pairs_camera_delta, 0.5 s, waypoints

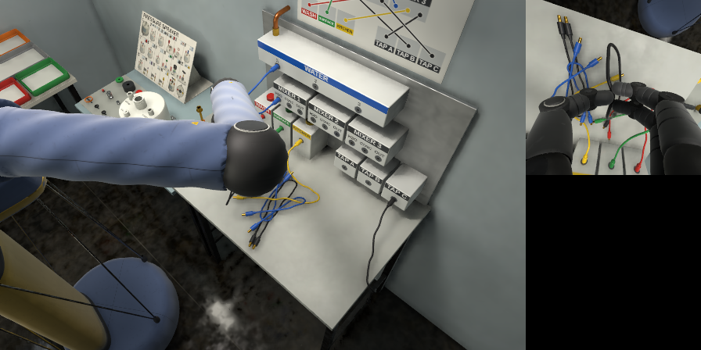R -90 9 1264, 6 60 80, -85 -39 35, 0, tips 0 -11 159, 15 7 161, -15 9 161. Base. Camera 1961, -6 -60 -80

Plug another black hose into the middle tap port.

position x=+30 y=-32 z=-150 rotation rx=-0.3 ry=-4.8 rz=-6.7 thumb thumb_x=+0 thumb_y=+7 thumb_z=-4 index index_x=+0 index_y=-6 index_z=-3 middle middle_x=+0 middle_y=-5 middle_z=-3 | base forward=+0 left=+0 turn_left=+0.0
